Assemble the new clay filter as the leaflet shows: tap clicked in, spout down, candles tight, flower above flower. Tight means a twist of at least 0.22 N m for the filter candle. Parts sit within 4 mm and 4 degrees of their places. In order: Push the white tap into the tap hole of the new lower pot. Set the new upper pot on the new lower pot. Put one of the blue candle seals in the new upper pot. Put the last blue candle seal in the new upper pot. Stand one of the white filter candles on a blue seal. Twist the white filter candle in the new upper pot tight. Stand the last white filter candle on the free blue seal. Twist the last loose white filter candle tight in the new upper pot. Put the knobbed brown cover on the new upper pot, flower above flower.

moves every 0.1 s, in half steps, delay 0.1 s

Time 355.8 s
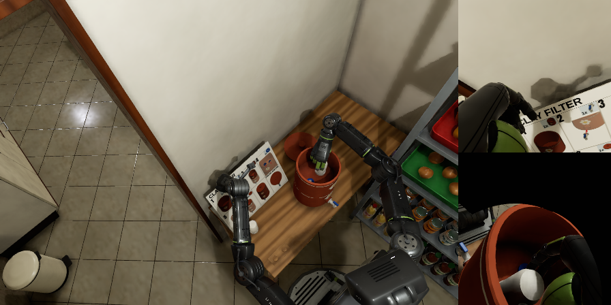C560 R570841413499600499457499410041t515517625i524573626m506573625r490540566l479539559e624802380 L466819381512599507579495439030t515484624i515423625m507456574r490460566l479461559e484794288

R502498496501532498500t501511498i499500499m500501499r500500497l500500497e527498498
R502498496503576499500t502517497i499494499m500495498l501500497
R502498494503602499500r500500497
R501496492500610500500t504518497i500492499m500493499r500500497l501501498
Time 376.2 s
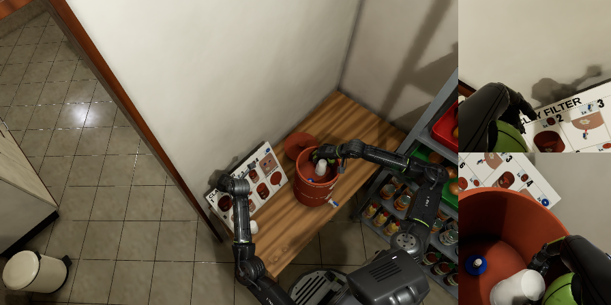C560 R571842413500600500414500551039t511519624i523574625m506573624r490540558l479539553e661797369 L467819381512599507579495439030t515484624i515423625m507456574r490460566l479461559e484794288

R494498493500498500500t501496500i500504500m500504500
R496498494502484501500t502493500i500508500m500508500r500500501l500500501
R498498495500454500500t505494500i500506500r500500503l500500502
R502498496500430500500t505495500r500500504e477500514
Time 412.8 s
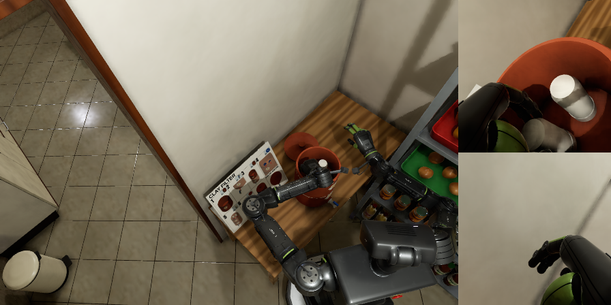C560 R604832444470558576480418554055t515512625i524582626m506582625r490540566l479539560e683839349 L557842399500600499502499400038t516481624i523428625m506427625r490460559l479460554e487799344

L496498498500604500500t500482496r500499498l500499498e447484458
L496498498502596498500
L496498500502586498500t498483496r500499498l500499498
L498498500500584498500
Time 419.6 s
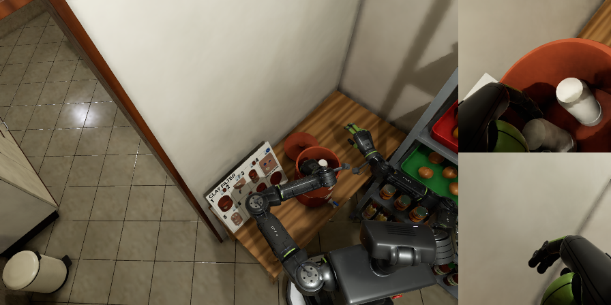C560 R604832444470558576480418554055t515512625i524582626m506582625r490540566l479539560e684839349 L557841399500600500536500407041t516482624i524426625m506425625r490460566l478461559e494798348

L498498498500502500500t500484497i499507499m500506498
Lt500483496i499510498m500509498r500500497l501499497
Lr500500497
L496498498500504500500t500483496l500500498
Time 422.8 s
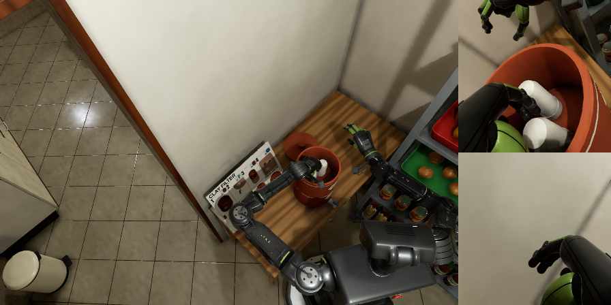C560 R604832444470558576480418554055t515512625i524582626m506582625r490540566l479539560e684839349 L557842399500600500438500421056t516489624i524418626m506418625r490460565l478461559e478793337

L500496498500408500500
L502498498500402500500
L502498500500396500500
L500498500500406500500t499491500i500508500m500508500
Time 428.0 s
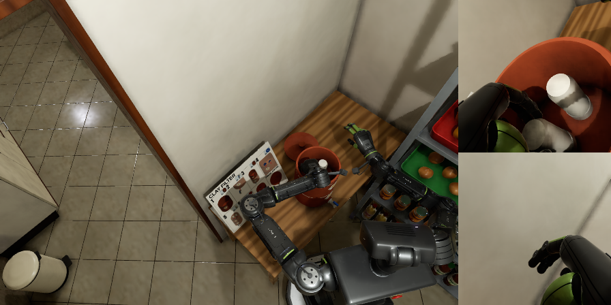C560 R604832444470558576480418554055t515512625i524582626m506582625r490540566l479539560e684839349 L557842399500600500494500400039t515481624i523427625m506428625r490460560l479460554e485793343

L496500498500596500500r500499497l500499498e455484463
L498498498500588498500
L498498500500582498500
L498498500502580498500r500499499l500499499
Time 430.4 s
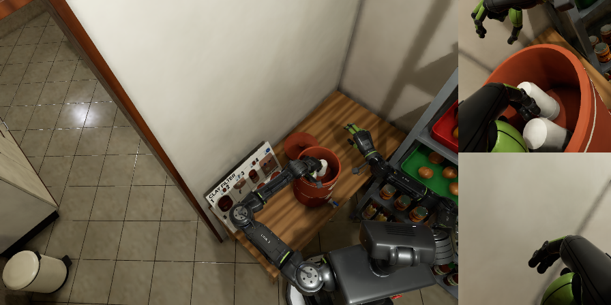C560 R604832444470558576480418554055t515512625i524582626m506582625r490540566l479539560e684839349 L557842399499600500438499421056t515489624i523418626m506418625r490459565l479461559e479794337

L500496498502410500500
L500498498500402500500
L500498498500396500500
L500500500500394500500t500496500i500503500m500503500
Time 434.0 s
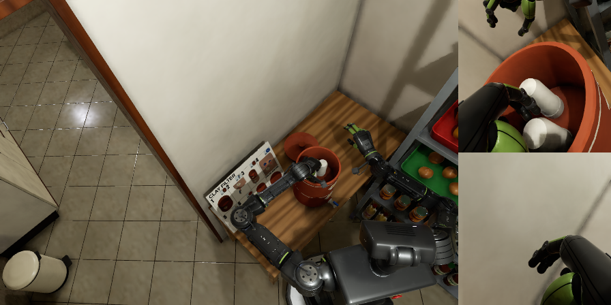C560 R604832444470558576480418554055t515512625i524582626m506582625r490540566l479539560e684839349 L557842399500600500452500412055t515488624i524418625m506418625r490460565l478461558e480802338

L500496498502450500500t500488500i500512500m500512500
Lt500492500i500508500m500508500
L498498498500500502500t500496499i500501499m500501499r500500499
L498498498498506500500t501490498i499501499m500502498r500500497l500500498
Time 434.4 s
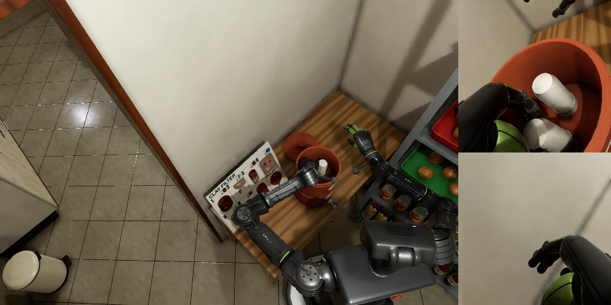C560 R604832444470558576480418554055t515512625i524582626m506582625r490540566l479539560e684839349 L557842399500600501472500404042t515483625i524426625m506426626r490460566l479461559e482803339

L500498498500514500500t501483497i499505499m500505498
L500498498500520500500t501484497r500500497l500500497
L500496498500514500500t500483497i499508499m500508498r500500497
Li499509499l501499498
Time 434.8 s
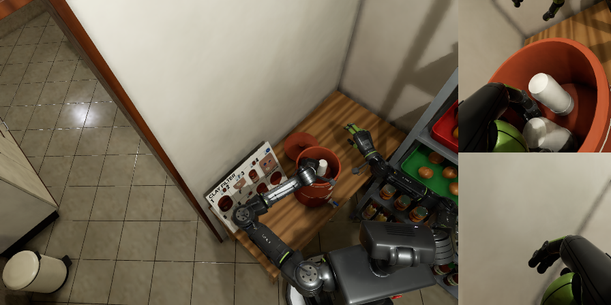C560 R604832444470558576480418554055t515512625i524582626m506582625r490540566l479539560e684839349 L557842399500600500462500407040t516480624i523425625m506426625r490460562l479461556e481802338

Lr500500497l501499498
Lr500500497l500499498
L500498498500506500500t500478495i499510498m500510498l500500498
L500498498500524500500t501470491i499515497m500513496r500499497l500500498
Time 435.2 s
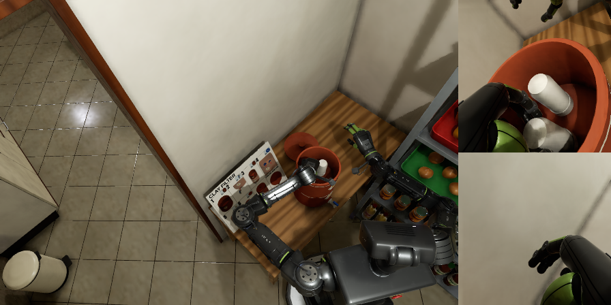C560 R604832444470558576480418554055t515512625i524582626m506582625r490540566l479539560e684839349 L557842399500600500460500408039t516481624i523426625m506427625r491460559l479459554e481802338

L500498498500536500500t501469491m500514496l500499498
L500496498502526500500t501468490i499516496m500515495
Lr499499499l500499499
hold
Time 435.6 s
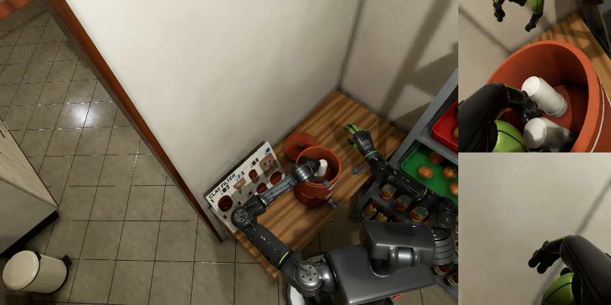C560 R604832444470558576480418554055t515512625i524582626m506582625r490540566l479539560e684839349 L557842399500600501445500417038t516480624i524427625m506427625r490459557l478458552e480802337

hold
L500498498500522500500r500499499l500500499
L500498498500540500500
L500496498500528500500
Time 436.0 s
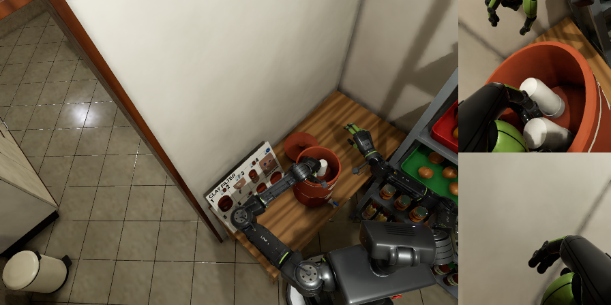C560 R604832444470558576480418554055t515512625i524582626m506582625r490540566l479539560e684839349 L557842399500600500436500423038t515480624i524427625m506427625r490458556l478458551e480802337

L500496498500510500500
hold
hold
L500498498500522500500t500469491m500514496r500499500
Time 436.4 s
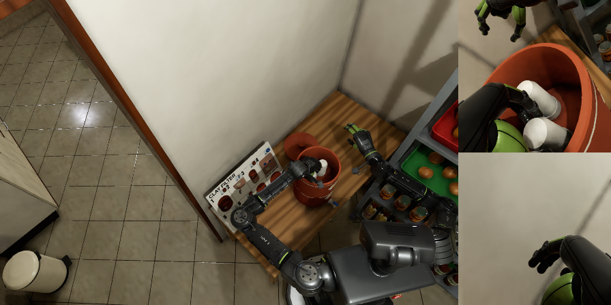C560 R604832444470558576480418554055t515512625i524582626m506582625r490540566l479539560e684839349 L557842399500600500430500428038t516480624i524427625m506427625r490458556l478458551e480802337

L500498498500540500500
L500498498500530498500
hold
Lt497470491i498515497m500512496
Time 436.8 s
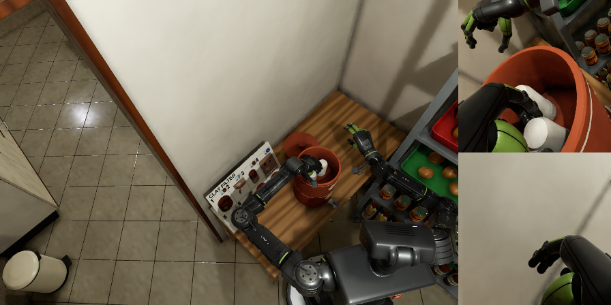C560 R604832444470558576480418554055t515512625i524582626m506582625r490540566l479539560e684839349 L557842400500600500418500443038t518480624i524427625m506428625r490457556l478458551e480803337

hold
Lt497471492i498514497
hold
hold
L502500496t496472492
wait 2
L502498498500524500500t496471491i499515496m501512496
L502498498500542500500
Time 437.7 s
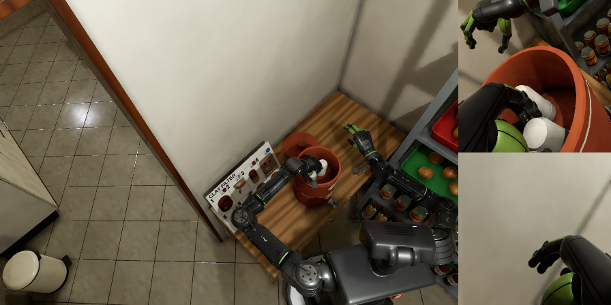C560 R604832444470558576480418554055t515512625i524582626m506582625r490540566l479539560e684839349 L557842399500600500417500444038t517480624i523426625m505428625r490457556l478458551e481803338

L502498496500530500500
Lt495469491i499516497m501513496
L502498496t494468490
hold
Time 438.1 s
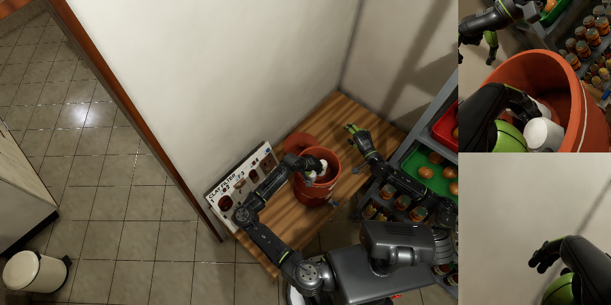C560 R604832444470558576480418554055t515512625i524582626m506582625r490540566l479539560e684839349 L557842400500600500409500459038t519480624i523426625m505428625r490457556l478458551e482804339

L502498496500506500500t493469490i499516496
L502498496500514500500
L502498496500520500500t492470491
hold
L500498496500506500500t490470491i499514497
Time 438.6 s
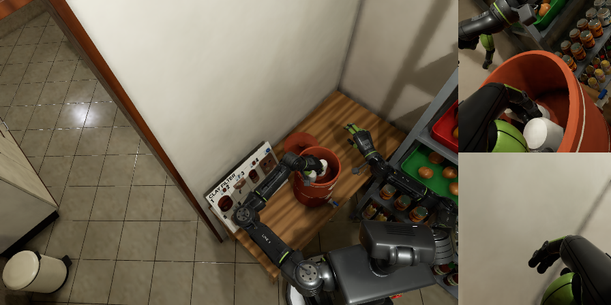C560 R604832444470558576480418554055t515512625i524582626m506582625r490540566l479539560e684839349 L557842399500600500406500466038t519480624i523427625m505428625r490457556l478458551e483804339

hold
hold
L500500498500514500500
L500500498500522500500t489471491m502512496
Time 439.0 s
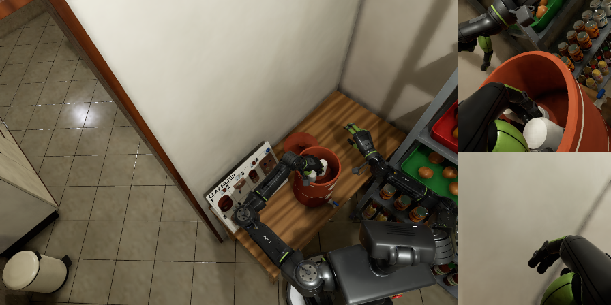C560 R604832444470558576480418554055t515512625i524582626m506582625r490540566l479539560e684839349 L557842399500600500405500470038t519480625i523427625m505428625r490457556l478458551e483804340

L502500498500516500500
Lt488472491
hold
hold
Re492510497
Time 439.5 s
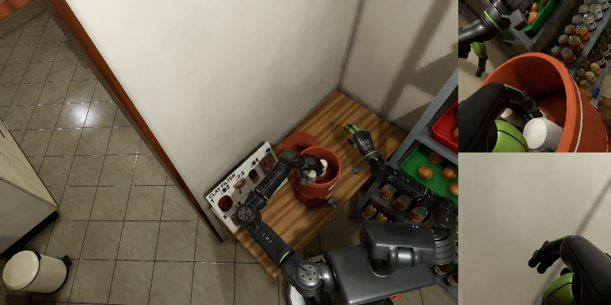C560 R604832444470558576480418554055t515512625i524582626m506582625r490540566l479539560e684839349 L557842399500600500403500475038t519480625i523427625m505428625r490457556l478458551e484805340

Re481526488
R500498498e472534483
Re468536482
Re468534484
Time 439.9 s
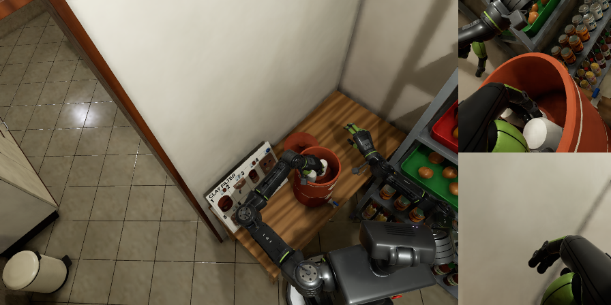C560 R604832444470558576480418554055t515512625i524582626m506582625r490540566l479539560e680843346 L557842399500600500403500475038t519480625i523427625m505428625r490457556l478458551e484805340

hold
L500498498
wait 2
Lt487472490i500513497
R502494500 Lt496480495i500510498m501509497
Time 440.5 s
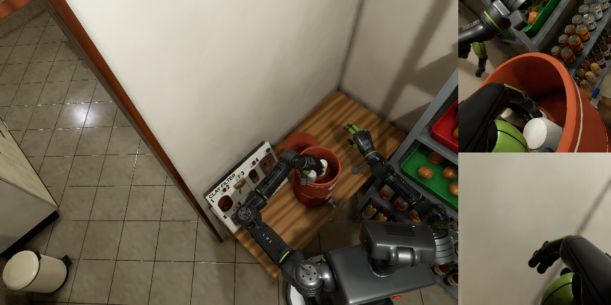C560 R604832444470558576480418554055t515512625i524582626m506582625r490540566l479539560e677847344 L557842399500600500403500475038t519480624i524427625m505428625r490457556l478458551e484805340

R509476507494508499500 Lt496493499i500503500m501503500
R518454514486514498500 Lt500501500i499499500m500499500
R521434512479516496500 L500490496t499503500i499497500m500497500
R523430505473518493500 L498478496t499505500i499495500m500495500
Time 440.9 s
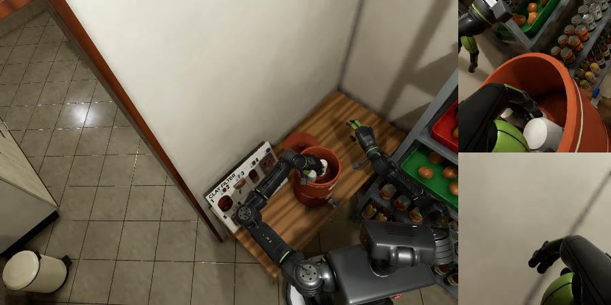C560 R607826446476563574483423561055t515512625i524582626m506582625r490540566l479539560e677844348 L557842399500600500403500475041t520482625i524426626m505426626r490457556l478458551e484805340

R520438496475512491500 L498460498t497509500i500491500m500491500r500502503l500501504
R511454489479506490500 L500446498t496506500i500494500m501493500r500503504l500501503e503466510
R505476489487504493500 L502428496t497503500m501496500r500501505l501502506e503460510
R501490494 L500420496r500501503l500500503e505462509
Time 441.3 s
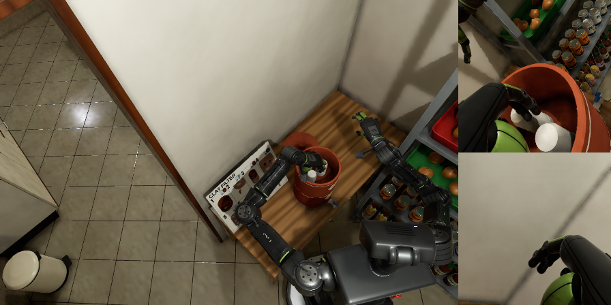C560 R611815445486577563484436575055t515512625i524582626m506582625r490540566l479539560e677832360 L557830399500600500403500476056t516489625i524418625m506418625r490459560l478460554e484798342

L502432496t499499500l500500503
L502450498r500500502l500500502
L500472498r500500502
R500498498 L500490498
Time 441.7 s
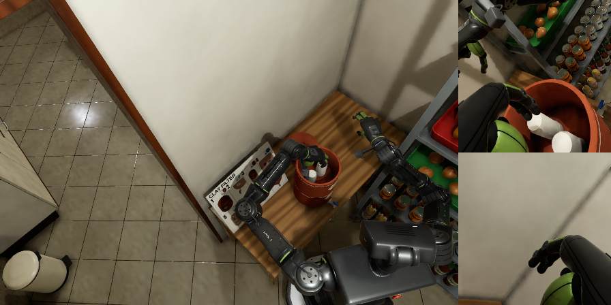C560 R611815445487577563484436575055t515512625i524582626m506582625r490540566l479539560e677832360 L557820399500600500403500476055t515488625i524418625m506418625r490459562l478460557e485793343

Lr500500502l501500501
Lr500500502
Lr500500502
Lr500500502l500501501
hold
R498496496
hold
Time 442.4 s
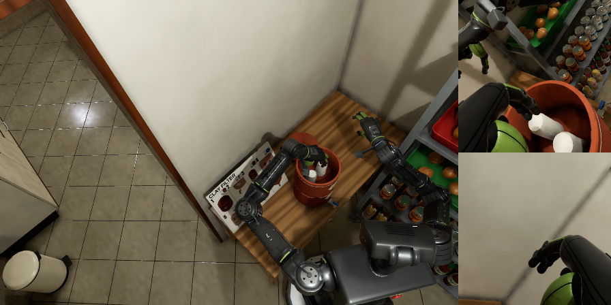C560 R611815445487577563484436575055t515512625i524582626m506582625r490540566l479539560e677832360 L557819399500600500403500476055t515488625i524418625m506418625r490460566l479461559e485793343

hold
hold
B500500503
B500500513
B500499528
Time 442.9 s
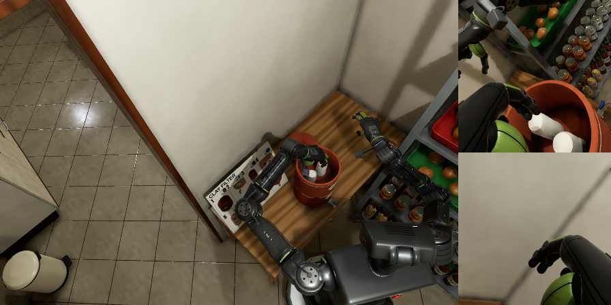C560 R609814445486577563484436575055t515512625i524582626m506582625r490540566l479539560e676832361 L556819399500600500403500476055t515488625i524418625m506418625r490460566l479461560e484793341

B501499542
B501499553
B501499562
B500499568
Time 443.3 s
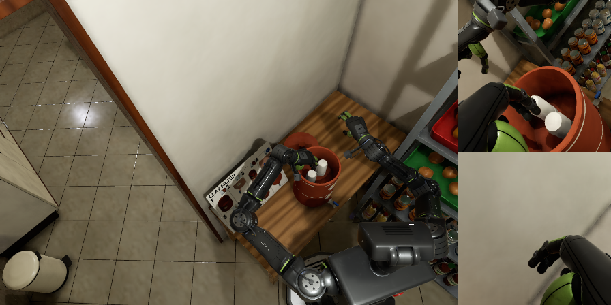C560 R587815447478577560474436572055t515512625i524582626m506582625r490540566l479539560e663832374 L541819394500600500407500463055t515488625i524418625m506418625r490460566l479461560e477793325

B501499572
B501499572
B501499569
B500499561
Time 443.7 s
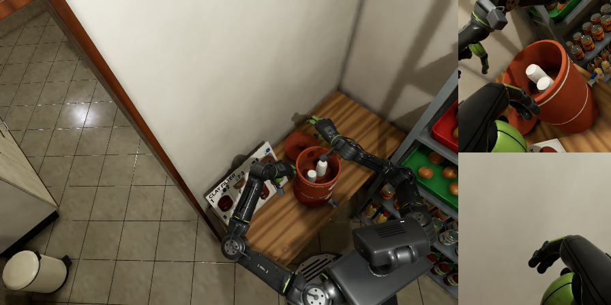C560 R552814443465577554459436565055t515512625i524582626m506582625r490540566l479539560e641832388 L518819381500600500418500443055t515488625i524418625m506418625r490460566l479461560e471793300

B500499553
B501500541
B501500528
B500500514
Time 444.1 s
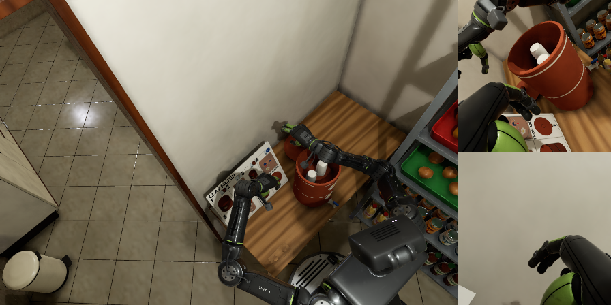C560 R529814435458577548450436558055t515512625i524582626m506582625r490540566l479539560e627832394 L505819369500600500427500432055t515488625i524418625m506418625r490460566l479461560e469793284

hold
hold
hold
hold
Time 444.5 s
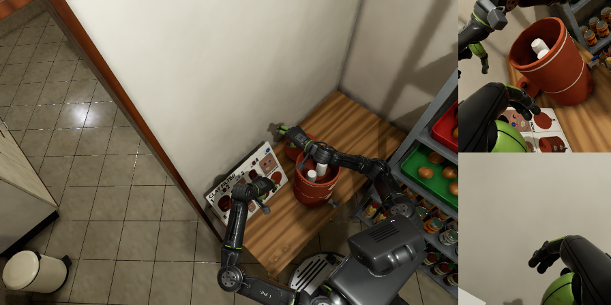C560 R526814435457577548449436557055t515512625i524582626m506582625r490540566l479539560e627832395 L503819368500600500428500431055t515488625i524418625m506418625r490460566l479461560e469793284

hold
R506504507499492502500t500498500i500502500m500502500
R512510518497482503500t500497500i500504500m500503500
R518516530495472502500i500503500m500503500
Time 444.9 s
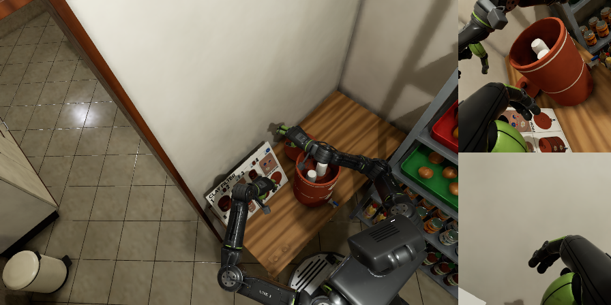C560 R527815436454577545447436555057t515511625i524583626m506583625r490540566l479539560e631831395 L503819368500600500428500431055t515488625i524418625m506418625r490460566l479461560e469793284

R522522536494466504500t500498500
R524524541494464504500
R522524540496466505500
R521522537498470504500
